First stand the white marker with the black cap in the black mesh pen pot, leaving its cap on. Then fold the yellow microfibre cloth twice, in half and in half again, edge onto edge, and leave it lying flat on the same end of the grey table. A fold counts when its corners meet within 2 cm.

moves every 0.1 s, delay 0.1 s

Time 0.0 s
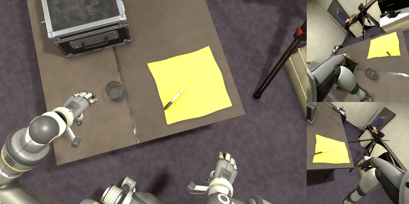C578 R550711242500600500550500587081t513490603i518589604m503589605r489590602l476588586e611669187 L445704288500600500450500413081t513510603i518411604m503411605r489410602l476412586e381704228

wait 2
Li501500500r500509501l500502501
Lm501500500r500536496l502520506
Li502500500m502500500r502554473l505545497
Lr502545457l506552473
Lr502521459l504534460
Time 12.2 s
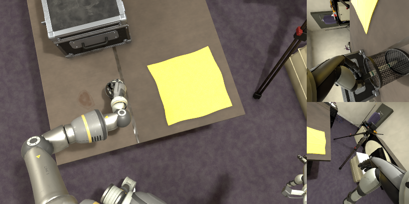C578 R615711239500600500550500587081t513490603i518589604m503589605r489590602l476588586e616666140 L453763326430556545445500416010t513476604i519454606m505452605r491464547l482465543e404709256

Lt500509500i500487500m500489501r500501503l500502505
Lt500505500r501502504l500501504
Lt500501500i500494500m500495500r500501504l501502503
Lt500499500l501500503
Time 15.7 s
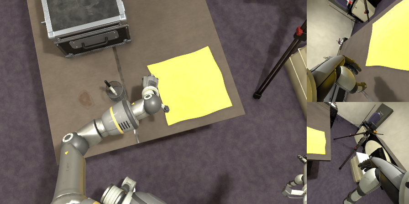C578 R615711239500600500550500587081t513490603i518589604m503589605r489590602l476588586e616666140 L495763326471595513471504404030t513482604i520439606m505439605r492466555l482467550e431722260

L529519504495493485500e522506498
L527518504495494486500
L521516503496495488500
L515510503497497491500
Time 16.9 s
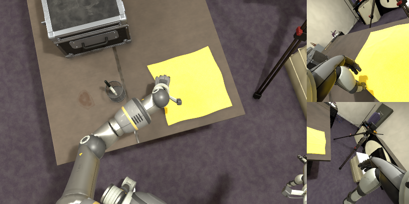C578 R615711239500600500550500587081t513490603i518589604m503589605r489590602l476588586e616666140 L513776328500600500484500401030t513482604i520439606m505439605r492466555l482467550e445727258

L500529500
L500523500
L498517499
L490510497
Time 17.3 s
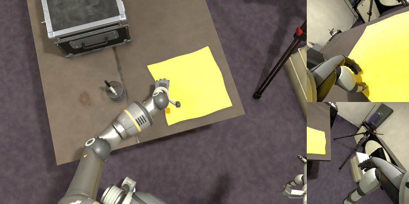C578 R615711239500600500550500587081t513490603i518589604m503589605r489590602l476588586e616666140 L513788328500600500484500401030t513482604i520439606m505439605r492466555l482467550e449729256

L480504495
L473502493
L472502493t500501500i500501499
L472502493e472499495
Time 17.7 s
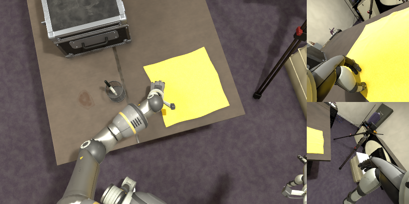C578 R615711239500600500550500587081t513490603i518589604m503589605r489590602l476588586e616666140 L506791326500600500484500401030t513481604i520439606m505439605r492466555l482467550e442730253

L472502493e473497496
L475502493i501500500
L479500495t499501500
L486493497
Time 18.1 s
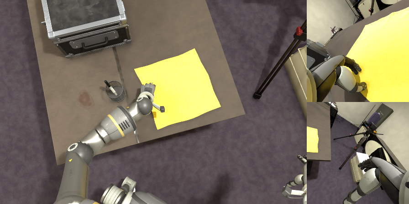C578 R615711239500600500550500587081t513490603i518589604m503589605r489590602l476588586e616666140 L495791324500600500484500401029t513482604i520440605m505439605r492466555l482467550e431729251

L494483499
L499473500
L501469500i499500500
L500474500
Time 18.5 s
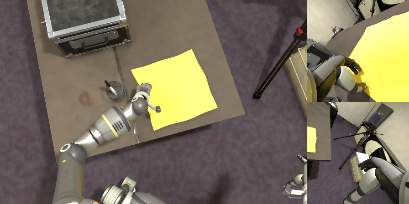C578 R615711239500600500550500587081t513490603i518589604m503589605r489590602l476588586e616666140 L492785323500600500484500401030t512482604i521439605m505439605r492466555l482467550e426728251

L500483500
L500492500
L500497500
hold
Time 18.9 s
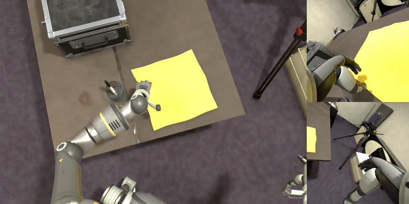C578 R615711239500600500550500587081t513490603i518589604m503589605r489590602l476588586e616666140 L492777323500600500484500401030t512482604i520439605m505439605r492466555l482467550e424726253

hold
L494491509500495500500
L488481518500490500500i500499500m500499500
L484472525500486500500e501490513
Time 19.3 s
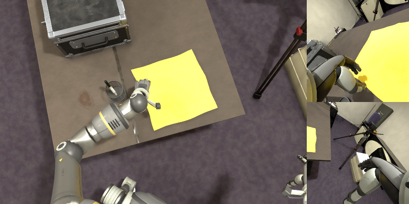C578 R615711239500600500550500587081t513490603i518589604m503589605r489590602l476588586e616666140 L490774325500600500489500401030t512482604i520439605m505439605r492466555l482467550e424726253

L481469528500484500500t500501500
L480466531500483500500
L480466530500482500500i500499500m500499500
L480466530500483500500t500501500
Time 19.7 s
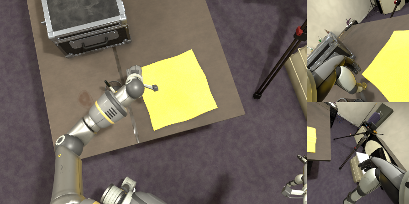C578 R615711239500600500550500587081t513490603i518589604m503589605r489590602l476588586e616666140 L483763335500600500509500400032t512483604i520438605m505438605r492466555l482467550e426721259

L481468529500484500500
L484474523500487501500
L489482516500491501500
L495491508500495500500
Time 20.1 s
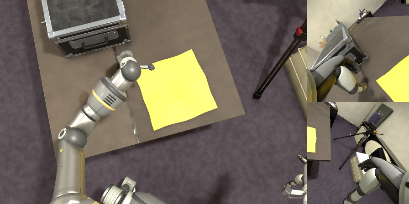C578 R615711239500600500550500587081t513490603i518589604m503589605r489590602l476588586e616666140 L475749348500600500533500406033t512484604i520438605m505437605r492466555l482467550e430716265

hold
hold
R500501500 L500501500
R500508501499500500500e502503502 L499509500499500501500e498505502
R501519501499500501500e504512504 L499521499e496516504
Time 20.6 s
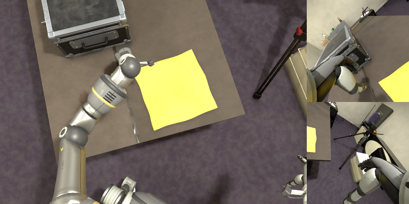C578 R615712239500600500550500587081t513490603i518589604m503589605r489590602l476588586e616666140 L474747349500600500536500407033t512484604i520438605m505437605r492466555l482467550e431715267

R501528502498500501500e506522504 L500531499498500501500e495527505
R501531501e507527503 L501532500e495531505
R500526500e506526501 L500526500e495529506
R499521499e505523500 L499520500e494527506
